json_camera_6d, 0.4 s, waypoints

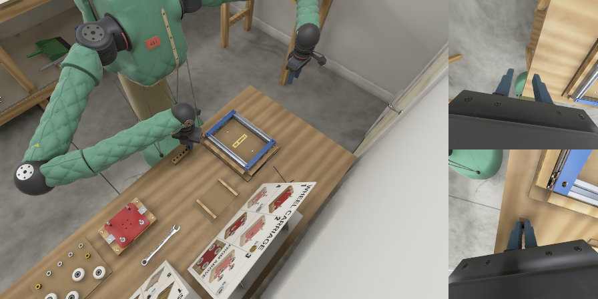R -145 -16 1088, -2 50 87, 97 20 -10, 7. L 299 -309 1127, -2 49 87, -68 63 -37, 40. Base. Camera 974, 2 -49 -87
{"right": {"position": [-0.145, -0.016, 1.088], "rotation": [0.226, -0.844, 0.487, 0.974, 0.204, -0.099], "gripper": 0.007}, "left": {"position": [0.299, -0.309, 1.127], "rotation": [0.733, 0.600, -0.321, -0.680, 0.632, -0.373], "gripper": 0.040}, "base": [0.000, 0.000, 0.000]}

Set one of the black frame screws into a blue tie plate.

{"right": {"position": [-0.145, -0.027, 1.069], "rotation": [0.226, -0.844, 0.487, 0.974, 0.203, -0.099], "gripper": 0.000}, "left": {"position": [0.299, -0.309, 1.127], "rotation": [0.733, 0.600, -0.321, -0.680, 0.631, -0.374], "gripper": 0.040}, "base": [0.000, 0.000, 0.000]}
